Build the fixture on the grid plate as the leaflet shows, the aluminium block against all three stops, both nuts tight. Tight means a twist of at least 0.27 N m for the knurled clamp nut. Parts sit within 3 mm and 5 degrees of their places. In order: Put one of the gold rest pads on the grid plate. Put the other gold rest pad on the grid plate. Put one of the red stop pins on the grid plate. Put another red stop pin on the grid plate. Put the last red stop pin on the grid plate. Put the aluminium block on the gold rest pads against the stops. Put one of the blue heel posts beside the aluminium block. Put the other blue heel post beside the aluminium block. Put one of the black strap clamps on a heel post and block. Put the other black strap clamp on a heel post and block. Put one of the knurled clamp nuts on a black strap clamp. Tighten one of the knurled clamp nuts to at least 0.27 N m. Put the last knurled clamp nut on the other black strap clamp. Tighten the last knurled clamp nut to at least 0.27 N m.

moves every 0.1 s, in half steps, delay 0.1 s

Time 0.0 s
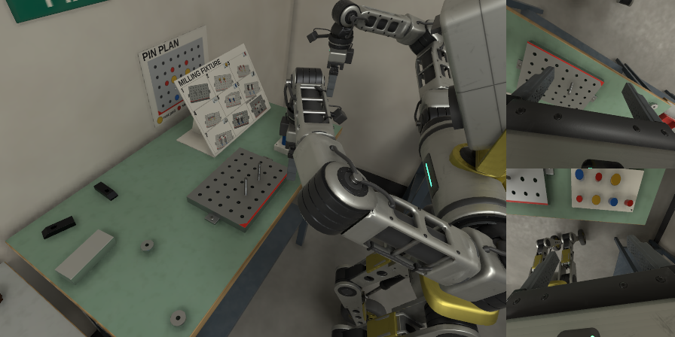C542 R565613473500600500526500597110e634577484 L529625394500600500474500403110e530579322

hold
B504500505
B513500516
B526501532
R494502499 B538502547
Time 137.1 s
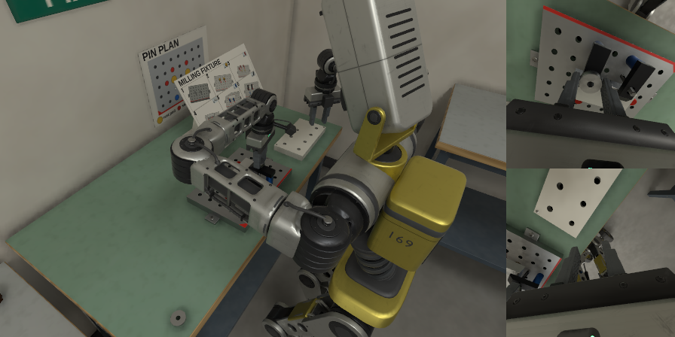C542 R560646471500600500596500527036e630606481 L509658430500600500448500415035e470602369

L500502502500618500500
L500502502500618500500e500502500
L500502502500618500500
L502502502500620500500
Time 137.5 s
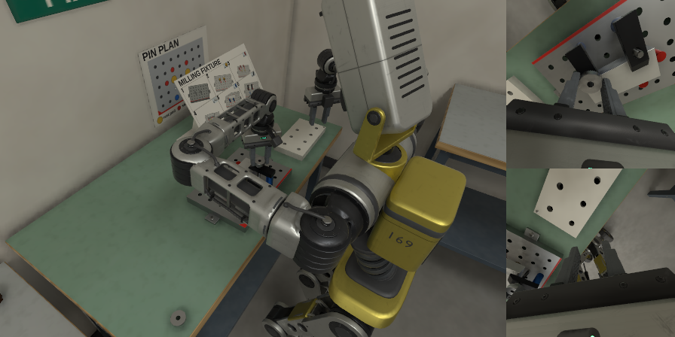C542 R560646471500600500596500527036e630606481 L509658430500600500401500487035e470603369

L502502502500620500500
L502502502500618500500e500500500
L502502502500618500500
L504502502500618500500
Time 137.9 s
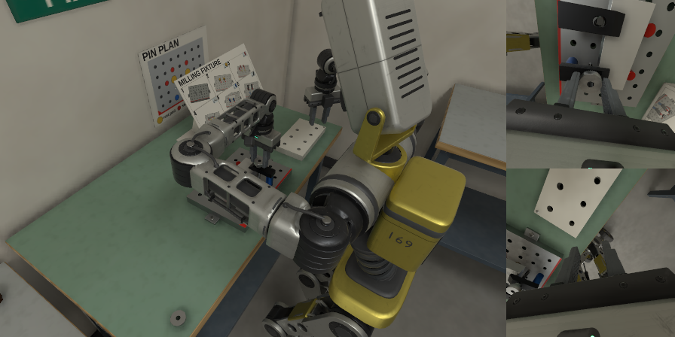C542 R560646471500600500596500527036e629606481 L508658430500600500436500577035e470604369

L504502502500620500500
L504502502500620500500e500502500
L504502502500618498500
L504502500500618498500
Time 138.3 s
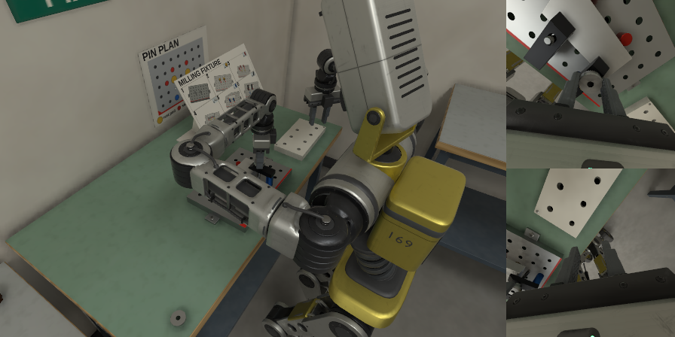C542 R560646471500600500596500527036e630606481 L508658431499600500509500600035e470605370

L504502500500620500500
L504502500500620500500e500502500
L504502500500618500500
L502502500498618500500
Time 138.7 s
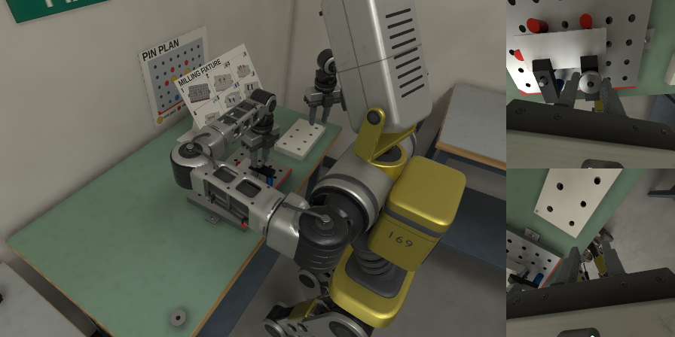C542 R560646471500600500596500527036e630606481 L509658431500600500584500555035e470606370

L502502500498618500500e500502500
L502502498500610500514
L502502498500570500511
hold
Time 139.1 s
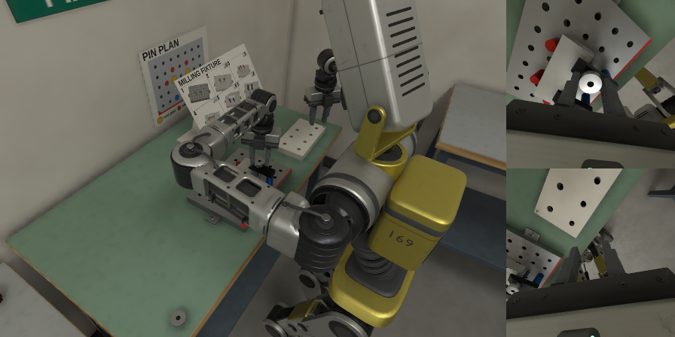C542 R560646471500600500596500527036e630605481 L509658431500600500596500472037e470606370

L500498502500504500500
L500498502500492500500
L500500500500450500500
L500500500500406500500e498494496
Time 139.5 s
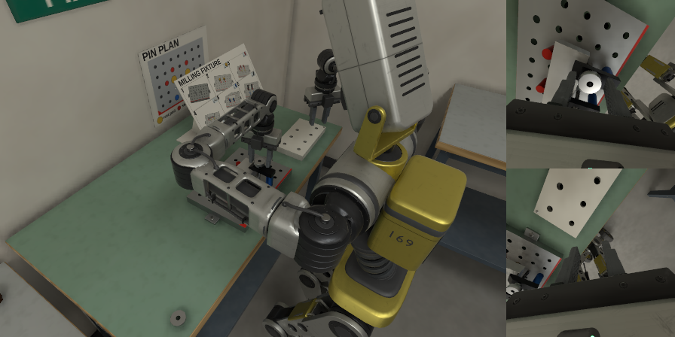C542 R560646471500600500596500527036e630605481 L509658431500600500593500463046e470606370

L500500500500386500500
L500500500500382500500
L500500500500380500500e498496496
L498500500500380500500
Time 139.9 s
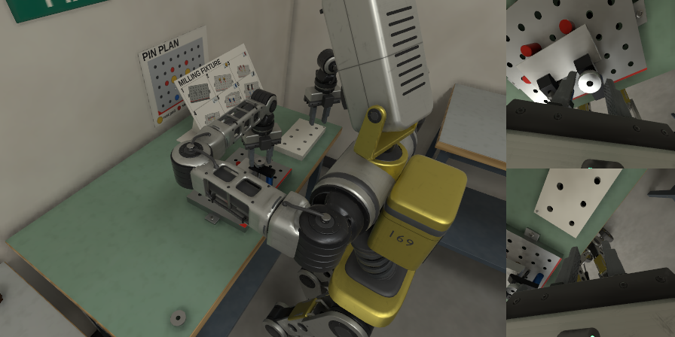C542 R560646471500600500596500527036e630605481 L509658431500600500592500540046e470606370

L500500500500382500500
L500500500500382500500e502496502
L500500500500382500500
L500500500500382500500
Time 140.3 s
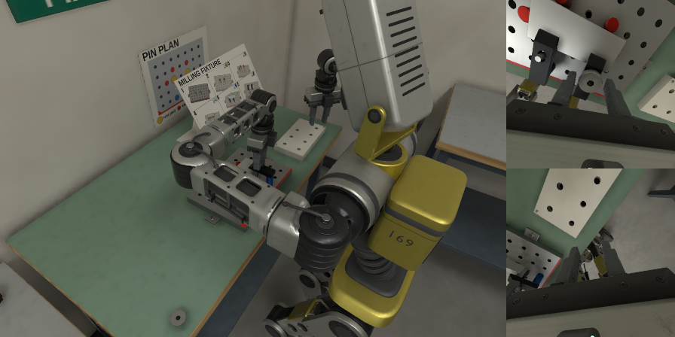C542 R560647471500600500596500527036e629607481 L509659431500600500514500599046e470605370

L500498500500382500500
L500500500500382500500e500492500
L500500500500382500500
L500500500500382500500
